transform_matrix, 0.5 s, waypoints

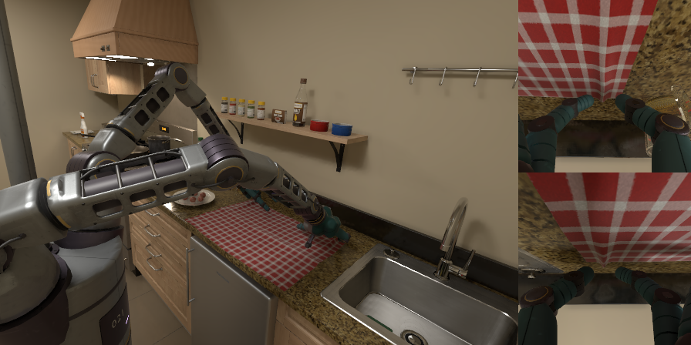R 917 468 44, 53 54 -65, -71 70 0, 39, tips 0 -35 232, 37 165 206, 0 33 235, -37 164 206. L 535 856 41, 36 35 -87, -70 71 0, 40, tips 0 35 232, 37 -165 206, 0 -33 234, -37 -164 207. Camera 541 -620 669, 2 95 -31, 100 0 7
right matrix: -0.458 -0.710 0.535 0.917 -0.460 0.704 0.540 0.468 -0.760 0.001 -0.649 0.044; gripper: 0.039; thumb: 0.000 -0.035 0.232; index: 0.037 0.165 0.206; middle: 0.000 0.033 0.235; ring: -0.037 0.164 0.206
left matrix: -0.613 -0.705 0.358 0.535 -0.611 0.710 0.351 0.856 -0.501 -0.003 -0.865 0.041; gripper: 0.040; thumb: 0.000 0.035 0.232; index: 0.037 -0.165 0.206; middle: 0.000 -0.033 0.234; ring: -0.037 -0.164 0.207

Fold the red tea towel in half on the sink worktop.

right matrix: -0.664 -0.536 0.521 0.880 -0.328 0.835 0.441 0.426 -0.672 0.122 -0.731 0.098; gripper: 0.040; index: 0.037 0.164 0.207; middle: 0.000 0.034 0.234; ring: -0.037 0.164 0.207
left matrix: -0.446 -0.849 0.283 0.496 -0.785 0.523 0.332 0.819 -0.430 -0.075 -0.900 0.096; thumb: 0.000 0.036 0.232; index: 0.037 -0.164 0.206
